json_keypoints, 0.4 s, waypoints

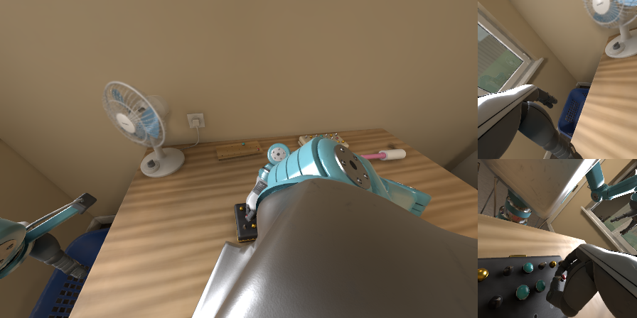R 176 -356 58, 2 5 -100, 36 93 6, 1, tips 18 34 106, 18 57 108, 6 44 63. L 471 -43 225, 0 0 -100, -100 0 0, 96, tips 15 12 123, 21 -106 124, 4 -106 125. Base. Head -68 42. Camera 123 -77 562, 28 -69 -67, -93 -38 0
{"right": {"points": [173.4, -362.3, 177.6, 171.7, -365.6, 57.2, 179.4, -345.9, 58.4], "thumb": [17.7, 34.3, 105.9], "index": [18.5, 56.6, 108.1], "middle": [6.3, 44.5, 62.9]}, "left": {"points": [471.2, -42.9, 345.4, 412.9, -42.9, 225.5, 528.9, -42.8, 225.2], "thumb": [15.2, 12.0, 123.1], "index": [21.2, -105.6, 124.2], "middle": [4.1, -106.2, 125.3]}, "base": [0.0, 0.0, 0.000], "head": [-1.182, 0.730]}

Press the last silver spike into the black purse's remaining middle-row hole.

{"right": {"points": [174.4, -360.7, 174.0, 172.9, -363.7, 53.6, 180.3, -344.8, 54.8], "thumb": [17.7, 38.2, 104.2], "index": [19.5, 51.2, 105.3], "middle": [6.3, 44.5, 62.8]}, "left": {"points": [471.3, -42.7, 345.3, 412.7, -42.7, 225.6, 528.7, -42.6, 225.0]}, "base": [0.0, -0.1, 0.000], "head": [-1.180, 0.731]}
